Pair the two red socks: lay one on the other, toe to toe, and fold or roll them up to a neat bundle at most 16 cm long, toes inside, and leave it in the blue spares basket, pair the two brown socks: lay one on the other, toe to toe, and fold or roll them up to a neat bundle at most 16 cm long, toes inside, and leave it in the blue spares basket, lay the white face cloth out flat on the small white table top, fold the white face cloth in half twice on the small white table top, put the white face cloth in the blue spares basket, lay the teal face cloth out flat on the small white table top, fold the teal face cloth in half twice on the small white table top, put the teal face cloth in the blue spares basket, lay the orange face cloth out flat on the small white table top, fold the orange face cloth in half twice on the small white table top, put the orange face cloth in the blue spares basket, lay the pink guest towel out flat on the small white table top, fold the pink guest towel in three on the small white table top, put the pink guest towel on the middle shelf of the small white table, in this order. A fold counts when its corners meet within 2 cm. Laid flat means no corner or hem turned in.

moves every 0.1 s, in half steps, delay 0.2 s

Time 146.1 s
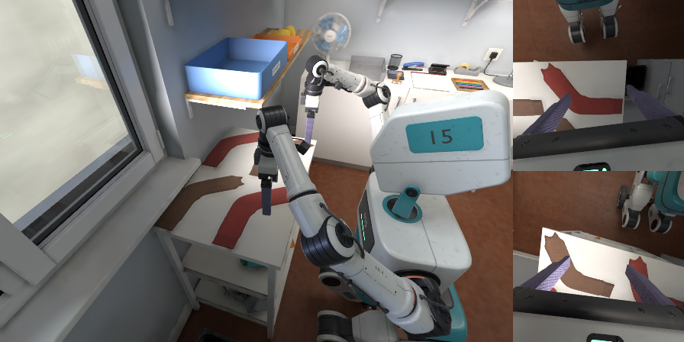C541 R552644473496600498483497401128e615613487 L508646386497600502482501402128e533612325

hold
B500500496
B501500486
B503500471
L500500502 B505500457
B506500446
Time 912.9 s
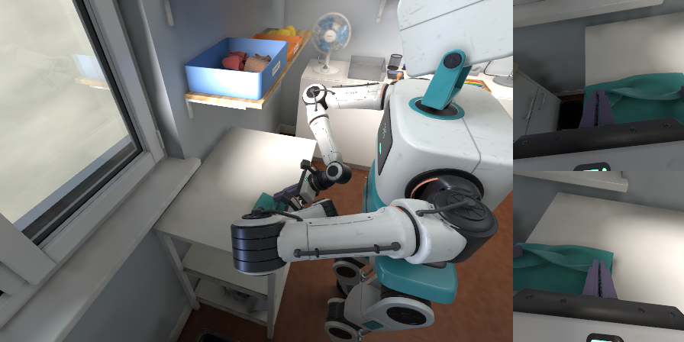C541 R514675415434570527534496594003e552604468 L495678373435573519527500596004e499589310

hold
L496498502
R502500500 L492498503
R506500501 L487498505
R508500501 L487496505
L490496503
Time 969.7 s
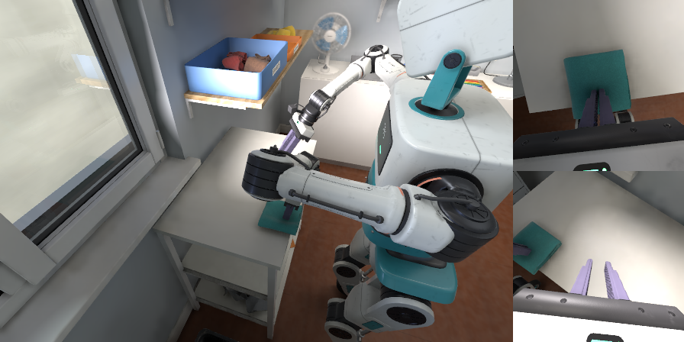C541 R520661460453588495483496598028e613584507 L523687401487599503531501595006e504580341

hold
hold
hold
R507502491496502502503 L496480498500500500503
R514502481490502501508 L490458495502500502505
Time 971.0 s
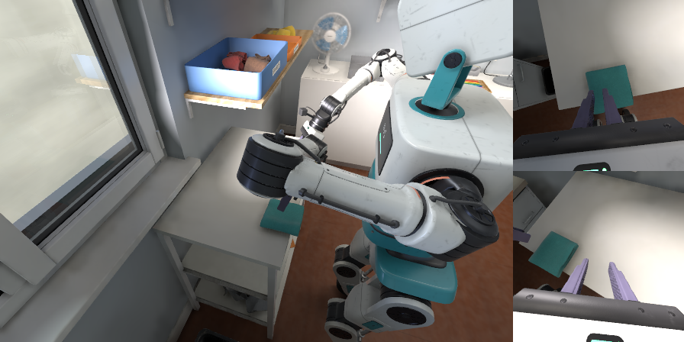C541 R531664448450584478496523597052e625588507 L515662393476597510538500593024e504561321

R526510463472514495500 L466442462510524517500e522468406
R524510462473516493504 L469440467510524517504
R522512462473516493500 L471434473510522517500
R518516460473514493503 L472428477510522515503
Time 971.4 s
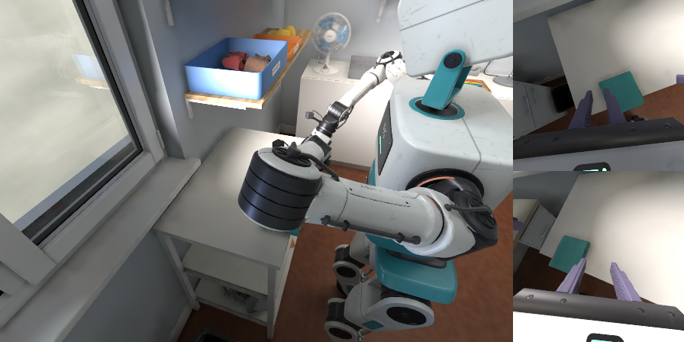C541 R536666441449580468506541591056e628590506 L509650385467592521552499585028e507555306

R514518461475514491500 L472424481511520513500e544492408
R512520463477514489503 L472424483511520513503e547498415
R510522465477514489500 L473422487511520511500
R508524463477514491503 L475422491511520511503
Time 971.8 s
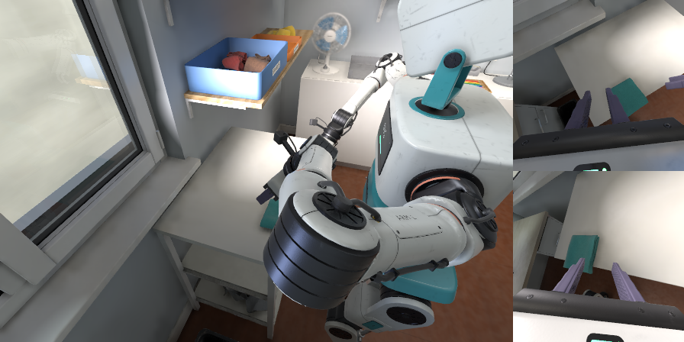C541 R540669433449575458519558580063e628592506 L502634380462586534566499575035e515553284

R508522459479512492500 L475422493511520511500
R511522457479512490500 L475422491511520511500
R513522457479512488500 L473422489513520509500
R515524457481512488503e495544491 L475428491513520509504e533526459
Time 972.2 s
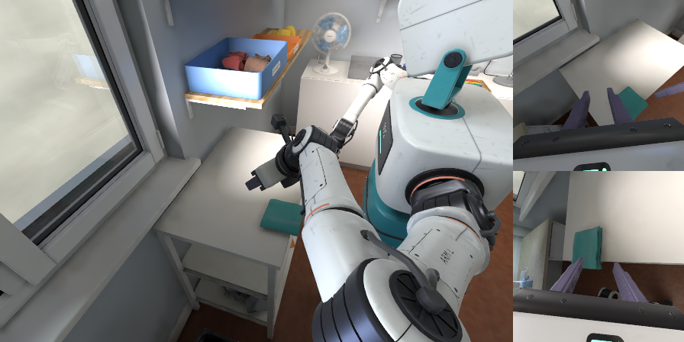C541 R542675425450571450531568566069e624596506 L497617377461579548577500564041e524556267

R510520465485510492500e501544490 L481440494511516507500
R507514475488508495500e501532492 L486456497508510505500
R503506486e500516496 L492478497
R500502496 L498494500
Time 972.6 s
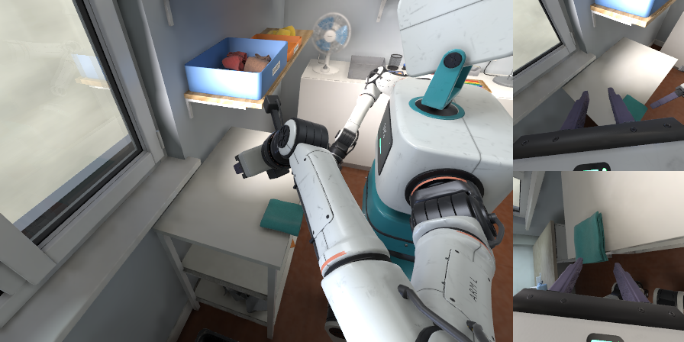C541 R545680416450567444542575551072e622607504 L492600375464570561586499551045e531563258

hold
hold
R498504496 L500500500500502500500
R497508492
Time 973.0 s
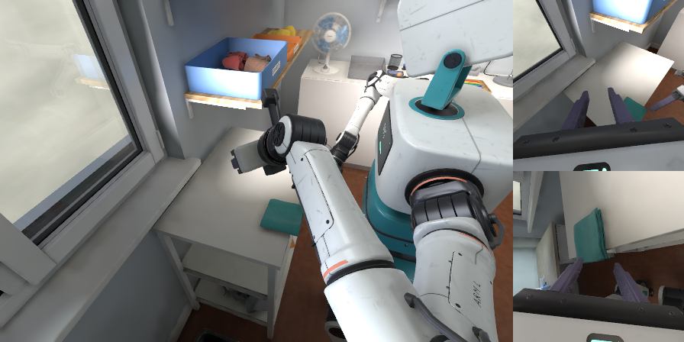C541 R545681415450566444543575550072e622607504 L491598375464570562586499551045e531563258

R495514489e495522493
R493516487e495526491
R491516487e493526491
R489514491e493524491
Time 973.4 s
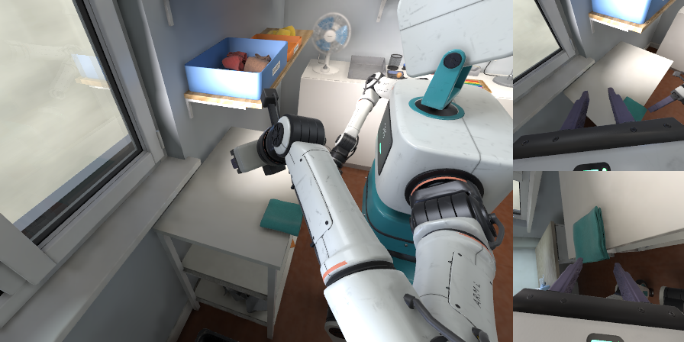C541 R544682413450566444543575550072e621610503 L491598375465570562587499550045e531563258

R487514489e491522493
R487514489500500500503e489522491
R487514487e491526489
R490514485500500500496e493526489
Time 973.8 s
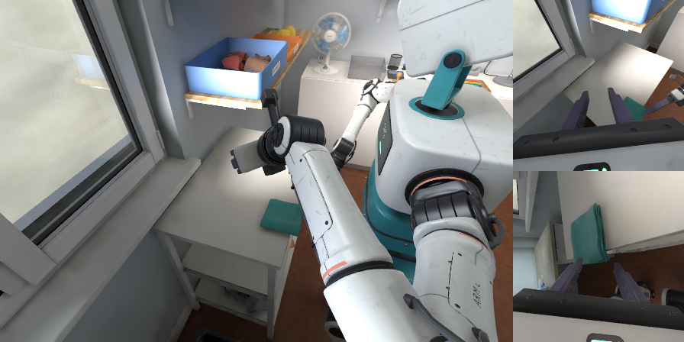C541 R542686410450566444543575550072e619616501 L491598375465570562587499550045e531563258

R491512489e495520491
R493508493e499516494
hold
hold
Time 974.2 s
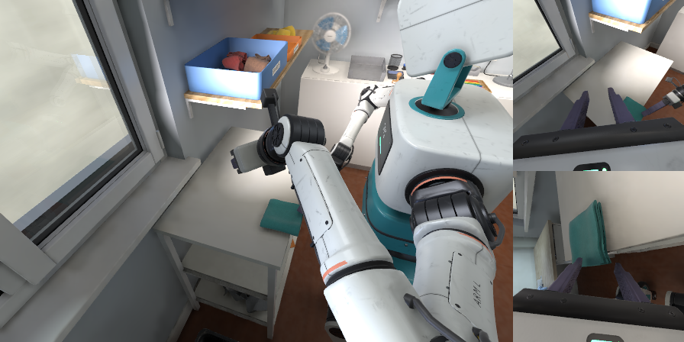C541 R539689407451566444543575550067e617621499 L491598375465570562587499550045e531563258

R500500500
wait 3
R500500500500500500488
hold
hold
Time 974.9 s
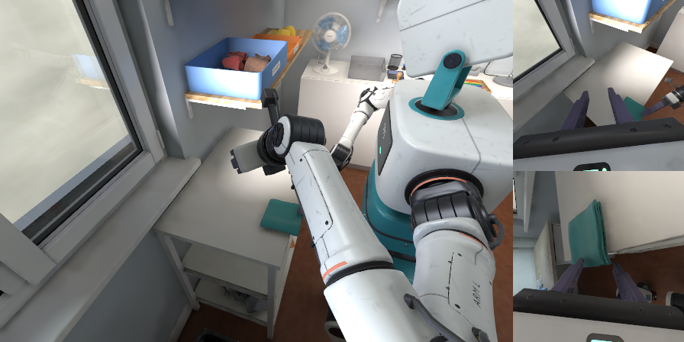C541 R539689407450566444543575550068e617622499 L491598375465570562587499550045e531563258

hold
R500500500500500500488
hold
hold
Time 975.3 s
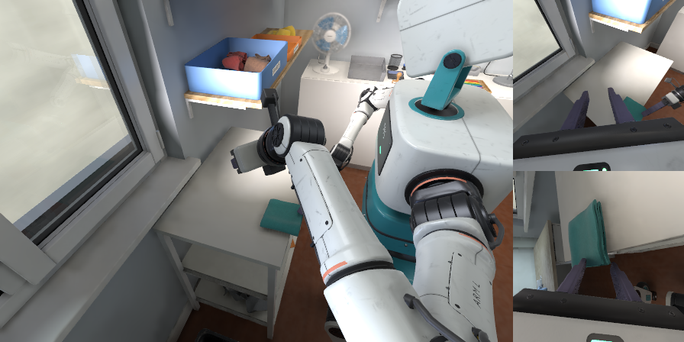C541 R539689407450566444543575550046e617622499 L491598375465570562587499550045e531563258

hold
R500500500500500500490
R500498500500500500490
R500498500500500500490e506504497
R500498500500500500490e508506497
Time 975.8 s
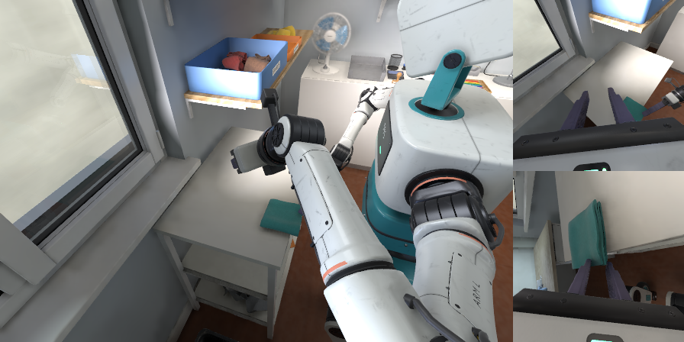C541 R539689407450566444543575550034e617622499 L491598375465570562587499550045e531563258

R500500498500500498497e504506496
Re502502500
R500500500
hold
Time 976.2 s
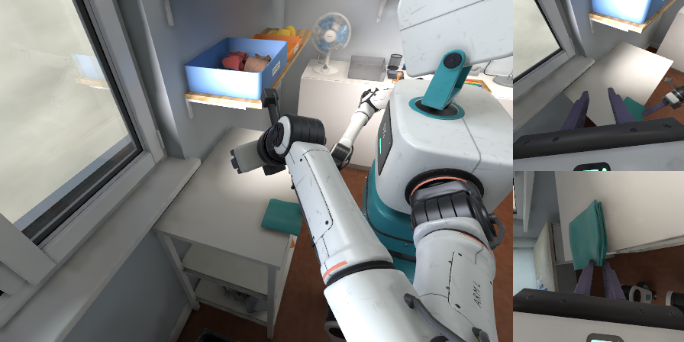C541 R539689407451567444544575550021e618623498 L491598375465570562587499550045e531563258

R500498500500500502490
hold
hold
hold
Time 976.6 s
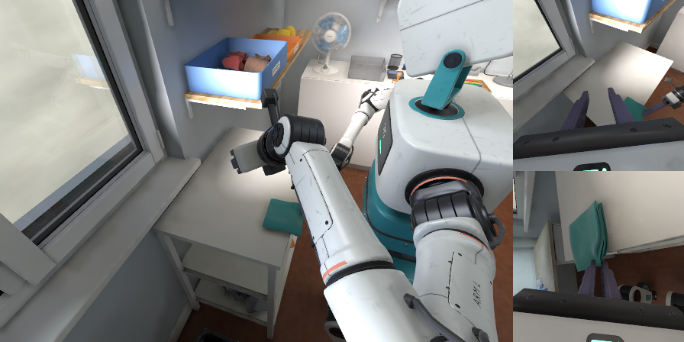C541 R539689407451566444543575550012e619623498 L491598375465570562587499550045e531563258

R500502500500500498494
R500500500500500500494
R500500500500500500495
R500500500500500500495
R500500500500500500495
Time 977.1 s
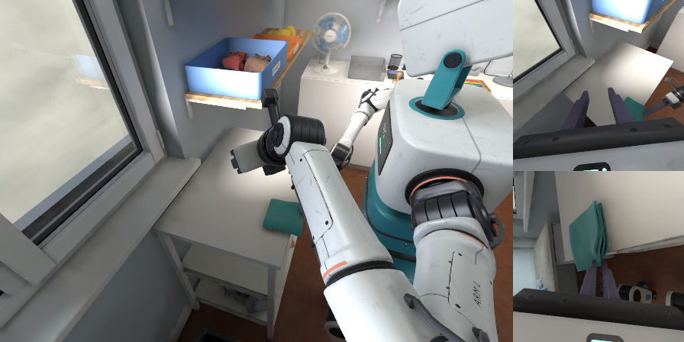C541 R539689407451566444544575550009e619623498 L491598375465570562587499550045e531563258

hold
hold
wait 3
R500500500500500500522
hold
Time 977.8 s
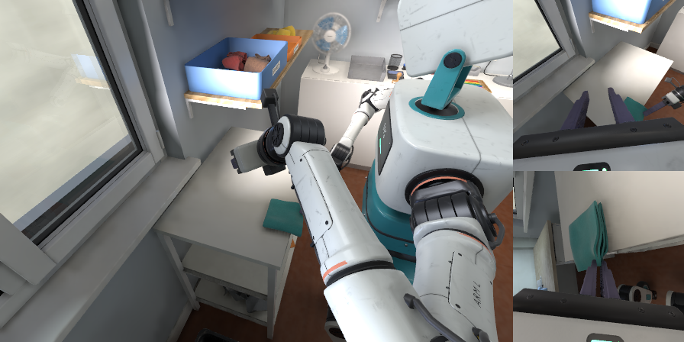C541 R539689407451567444544575550008e619623498 L491598375465570562587499550045e531563258

hold
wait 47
R500502500500500500530
R502504502
R502506502500500500540
